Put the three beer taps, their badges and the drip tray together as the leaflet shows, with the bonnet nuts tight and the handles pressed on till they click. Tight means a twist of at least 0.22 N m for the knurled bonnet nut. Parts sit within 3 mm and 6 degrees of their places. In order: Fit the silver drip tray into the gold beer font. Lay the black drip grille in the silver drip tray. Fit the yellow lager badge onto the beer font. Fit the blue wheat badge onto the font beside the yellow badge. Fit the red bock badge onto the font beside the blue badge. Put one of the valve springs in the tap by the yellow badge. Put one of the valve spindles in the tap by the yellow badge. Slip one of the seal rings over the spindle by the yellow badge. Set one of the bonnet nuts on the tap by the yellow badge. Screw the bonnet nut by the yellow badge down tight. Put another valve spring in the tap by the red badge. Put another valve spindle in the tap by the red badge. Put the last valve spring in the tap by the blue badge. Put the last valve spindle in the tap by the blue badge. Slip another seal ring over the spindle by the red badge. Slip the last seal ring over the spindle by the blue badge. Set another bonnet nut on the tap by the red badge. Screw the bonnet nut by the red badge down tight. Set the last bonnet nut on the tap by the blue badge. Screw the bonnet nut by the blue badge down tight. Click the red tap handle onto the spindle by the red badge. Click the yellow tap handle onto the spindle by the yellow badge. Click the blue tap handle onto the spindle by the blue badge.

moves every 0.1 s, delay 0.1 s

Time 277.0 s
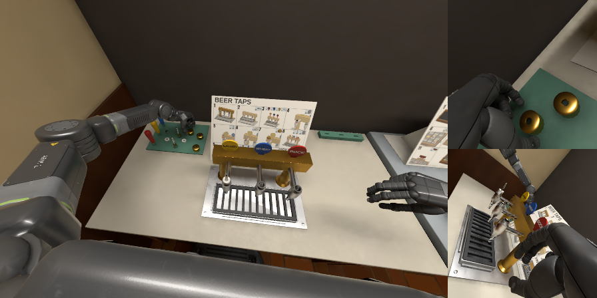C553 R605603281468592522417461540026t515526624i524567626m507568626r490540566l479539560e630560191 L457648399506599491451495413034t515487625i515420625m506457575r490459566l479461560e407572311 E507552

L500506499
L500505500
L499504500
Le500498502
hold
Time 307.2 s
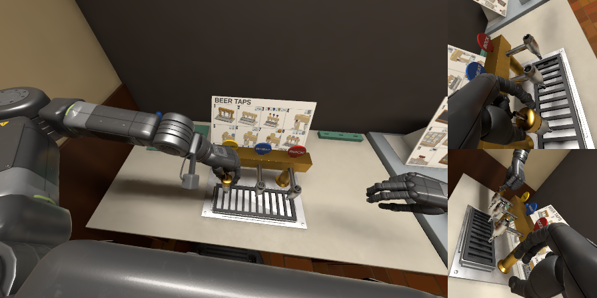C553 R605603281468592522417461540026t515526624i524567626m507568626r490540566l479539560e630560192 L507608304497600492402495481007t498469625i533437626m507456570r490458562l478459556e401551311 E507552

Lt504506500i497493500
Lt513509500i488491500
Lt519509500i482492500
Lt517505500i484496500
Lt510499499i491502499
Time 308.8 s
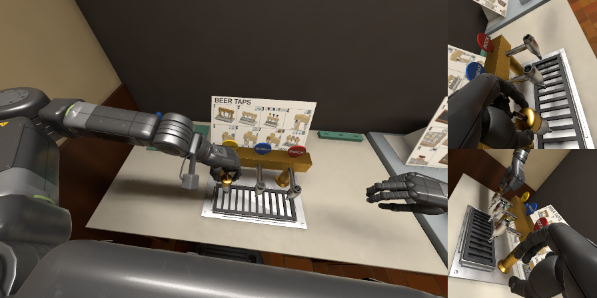C553 R605603281468592522417461540026t515526624i524567626m507568626r490540566l479539560e630560192 L507608304497600492402495481017t510475625i521431626m507456570r490458562l478459556e401551311 E507552

Lt497499500i502501500
Lt497502500i502497500
Lt497504500i503496500
Lt501504500i500496500
Lt506504500i494496500
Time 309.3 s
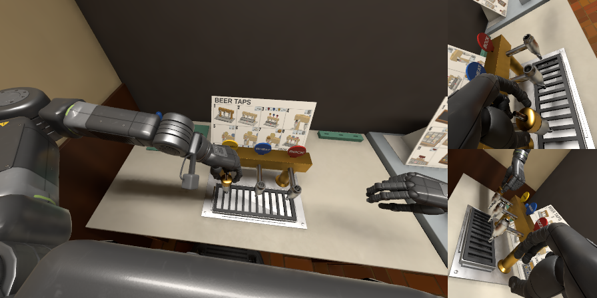C553 R605603281468592522417461540026t515526624i524567626m507568626r490540566l479539560e630560192 L507608304497600492402495481018t504476625i527429626m507456570r490458562l478459556e401551311 E507552

Lt511503500i489497500
Lt512502500i489498500
Lt508499500i493502500
Lt504493499i498507499
Lt501488498i501512498
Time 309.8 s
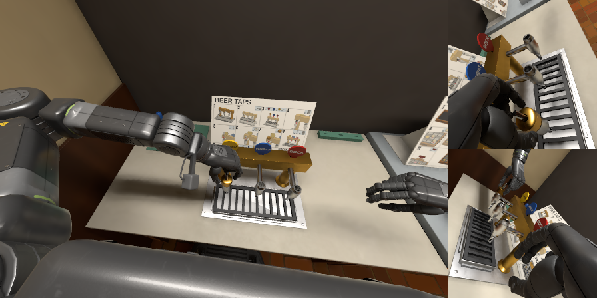C553 R605603281468592522417461540026t515526624i524567626m507568626r490540566l479539560e630560192 L507608304497600492402495481024t517480625i515425626m507456570r490458562l478459556e401552311 E507552

Lt500487498i501512498
Lt497489498
hold
Li502511498
Lt498490498
Li503511498
L499500501t498489498
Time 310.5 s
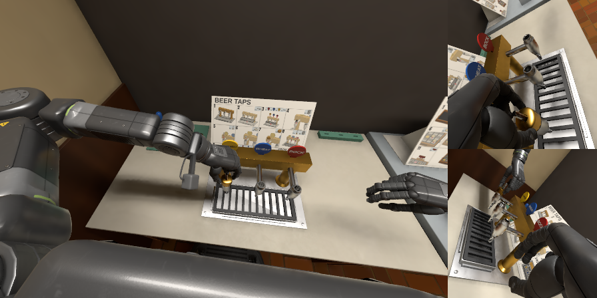C553 R605603281468592522417461540026t515526624i524567626m507568626r490540566l479539560e630560192 L507608304497600492402495481018t516476625i515430626m507456570r490458562l478459556e401552311 E507552

Lt497489498i503511498
hold
hold
Lt500502500i500498500
Lt500505500i500495500
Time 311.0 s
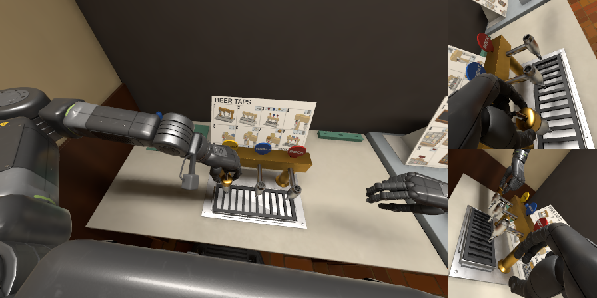C553 R605603281468592522417461540026t515526624i524567626m507568626r490540566l479539560e630560192 L507608304497600492402495481018t513476625i518430626m507456570r490458562l478459556e401552311 E507552

hold
Lt501503500i498497500
Lt503501500i497499500
Lt504500500i496500500
Lt504499500i498501500
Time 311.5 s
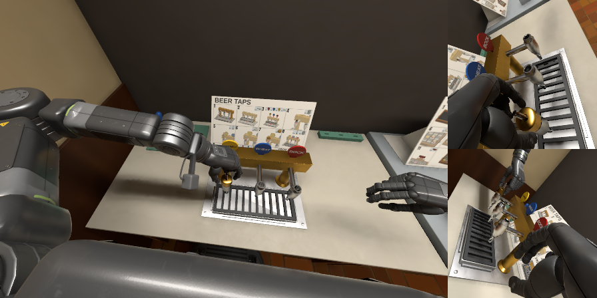C553 R605603281468592522417461540026t515526624i524567626m507568626r490540566l479539560e630560192 L507608304497600492402495481025t514480625i516425626m507456570r490458562l478459556e401552311 E507552

Lt502495499i500505499
Lt501489499i501511499
Lt500487498i502513498
Lt497489498
hold
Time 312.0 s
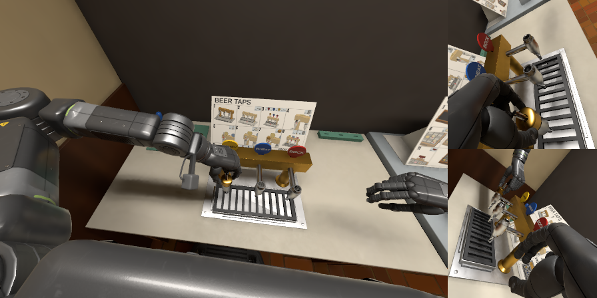C553 R605603281468592522417461540026t515526624i524567626m507568626r490540566l479539560e630560192 L507608304497600492402495481018t518476625i514429626m507456570r490458562l478459556e401552311 E507552

Li501510498
hold
hold
Li502511498
Lt498490498
hold
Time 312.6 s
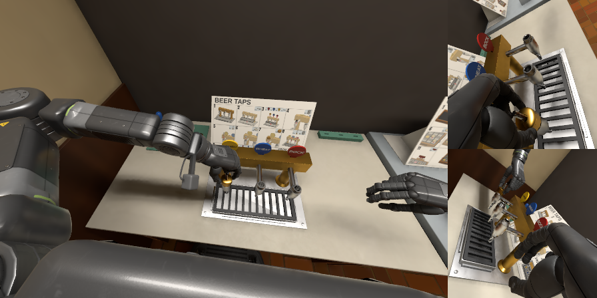C553 R605603281468592522417461540026t515526624i524567626m507568626r490540566l479539560e630560192 L507608304497600492402495481018t516475625i515430626m507456570r490458562l478459556e401552311 E507552

hold
Lt501491498i501509498
Lt500498499i500502499
Lt500504500i500496500
Lt500505500i500496500
hold
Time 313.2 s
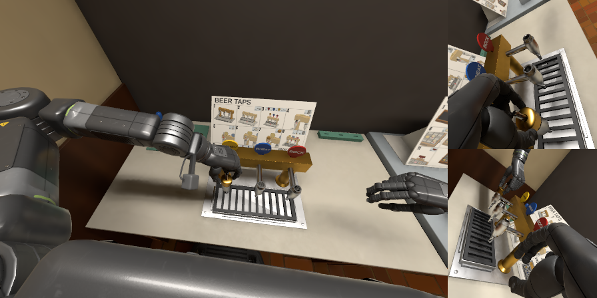C553 R605603281468592522417461540026t515526624i524567626m507568626r490540566l479539560e630560192 L507608304497600492402495481021t516478624i515427626m507456570r490458562l478459556e401552311 E507552

Li500498500
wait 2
Lm500500501
Lt499501500i500501500m500501504r500500502l501501503
Lm500501504
Lt499496500i500504500r500501504l501501503
Lt500495500i500506500
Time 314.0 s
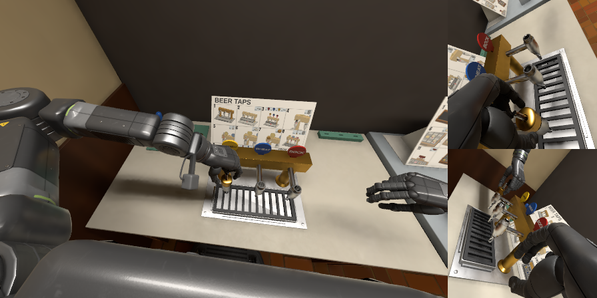C553 R605603281468592522417461540026t515526624i524567626m507568626r490540566l479539560e630560192 L507608304497600492402495481025t515481625i515425626m507457573r490458563l479460558e401552311 E507552

Lt500495500i500506500r500501502
Lt500495500i500501500
Lt500498499i500504499
Lt500494498i501508498m500500499r500500498l500500499
Lt500492498i501511498m500500497r500500497l500500497
Lr500500497
Lm500500497r500500497l501500497
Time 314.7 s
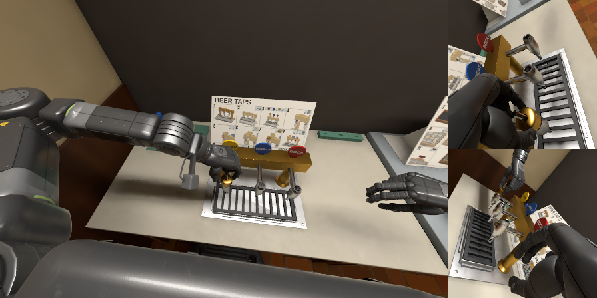C553 R605603281468592522417461540026t515526624i524567626m507568626r490540566l479539560e630560192 L507608304497600492402495481018t515476624i515430625m507457573r490460565l479461558e401552311 E507552

Lm500500497r500500497
Lm500500497r500500497l501499498
Lm500500497r500500497l500500498
hold
Lm500500497r500499497l500500498
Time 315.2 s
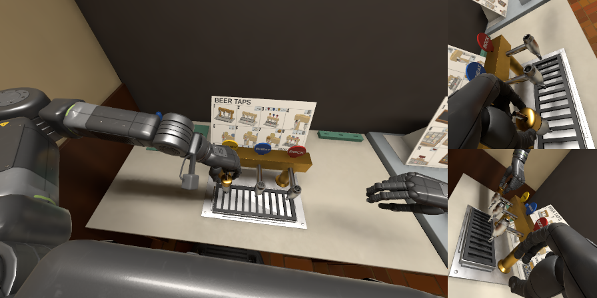C553 R604603281468592522417461540026t515526624i524567626m507568626r490540566l479539560e630560192 L507608304497600492402495481018t515476624i515430626m507457567r490460559l479460554e401552311 E507552

hold
hold
Lm500499498r500499498l500499499
hold
hold
Lm500499499r499498499l500499499
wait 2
Li501508499m500500501r500501501l500500501
Lt500502500i500498500m500501502r500501502l500501502
Lt500505500i500495500m500501503r500501502
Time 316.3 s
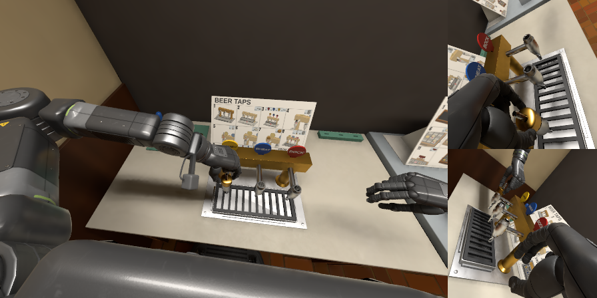C553 R604603281468592522417461540026t515526624i524567626m507568626r490540566l479539560e630560192 L507608304497600492402495481019t515476624i515430626m507455563r490457556l478458551e401552311 E507552

Lm500500503r500500502l501501502
Lt501503500i499498500r500500502
Lt502501500m500500502l501500502
Lr500501502
Lt501497500i500503500m500500502
Lt501492499i501508499
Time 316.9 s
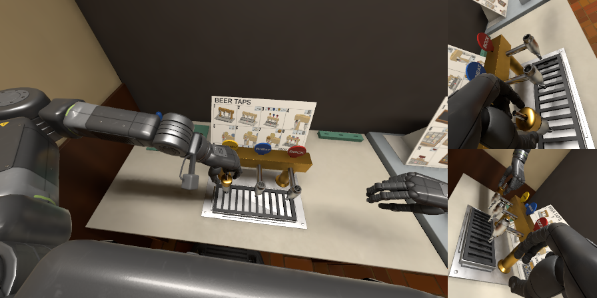C553 R605603281468592522417461540026t515526624i524567626m507568626r490540566l479539560e630560192 L507608304497600492402495481025t517481624i514426626m507456567r490458560l479459555e401552311 E507552

Lt500487498i501513498l500500501
Lt498489498i502512498
Lt497490498r500500501
Lt496490498i503511498m500500501
L499500501t495489498i505511498
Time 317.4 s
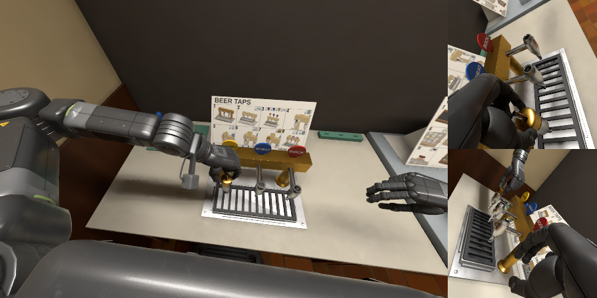C553 R605603281468592522417461540026t515526624i524567626m507568626r490540566l479539560e630560192 L507608304497600492402495481018t516476624i515430626m507456569r490459561l478459555e401552311 E507552

Lt493488498i506512497
Lt493487498i507513497
Lt494486498i506514497
Lt495485499i504515498
Lt498485499
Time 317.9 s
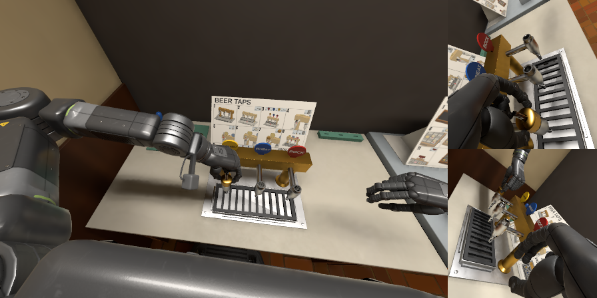C553 R605603281468592522417461540026t515526624i524567626m507568626r490540566l479539560e630560192 L507608304497600492402495481013t503472624i528434626m507456569r490459562l478459556e401552311 E507552

Lt495496500i503504500
Lt495499500i504500499
Lt495502500i504498500
Lt499504500i501496500
Lt507508500i493492500
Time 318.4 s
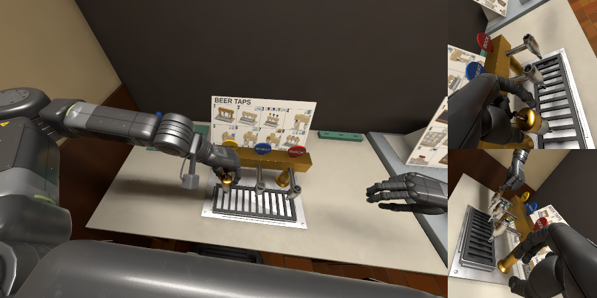C553 R605603281468592522417461540026t515526624i524567626m507568626r490540566l479539560e630560192 L507608304497600492402495481010t494471624i535435626m507456569r490459562l478459556e401552311 E507552

Lt516509500i485491500
Lt520508500i481493500
Lt515503499i487499499
Lt508496499i495506499l501500501
Lt502489499i500511499
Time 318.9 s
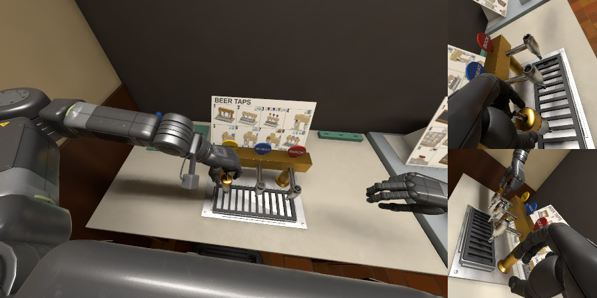C553 R605603281468592522417461540026t515526624i524567626m507568626r490540566l479539560e630560192 L507608304497600492402495481023t516479624i514427626m507456569r490459562l478459556e401552311 E507552

Lt500488498i501512498
Lt497490498
Lt496490498i502511498
Lt495490498i504511498
L499500501t494489498i507512498
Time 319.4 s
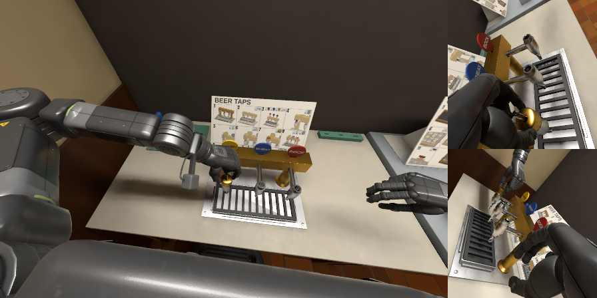C553 R605603281468592522417461540026t515526624i524567626m507568626r490540566l479539560e630560192 L507608304497600492402495481018t515476624i515430626m507456569r490459562l479460556e401552311 E507552

Lt493487498i507513497
Lt493486498i506514497
Lt495485498i505514497
Lt497484499i503515498
Li500514497
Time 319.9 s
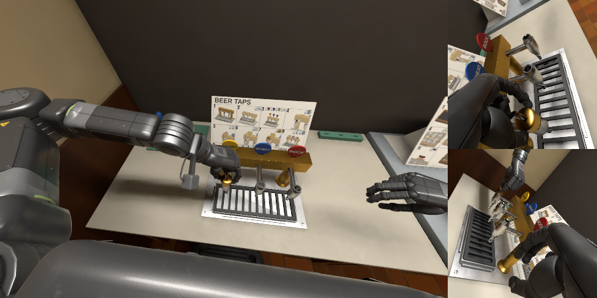C553 R605603281468592522417461540026t515526624i524567626m507568626r490540566l479539560e630560192 L507608304497600492402495481011t502471624i529435626m507456569r490459562l479460556e401552311 E507552

Lt495498500i503502500
Lt495502500i504498500
Lt497504500i503497500
Lt504507500i497493500
Lt513509500i488491500
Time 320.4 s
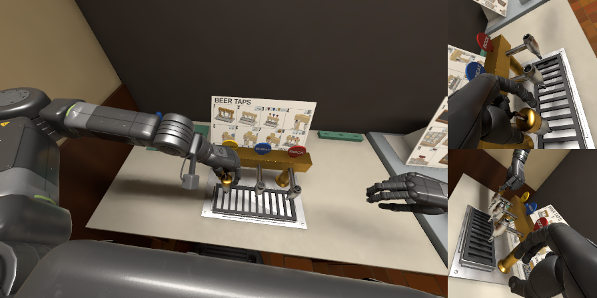C553 R605603281468592522417461540026t515526624i524567626m507568626r490540566l479539560e630560192 L507608304497600492402495481011t495471624i535435626m507456569r490459562l479460556e401552311 E507552

Lt519509500i481491500
Lt517505500i484496500
Lt510499499i491502499
Lt504492499i498509499
Lt501488498i501513498
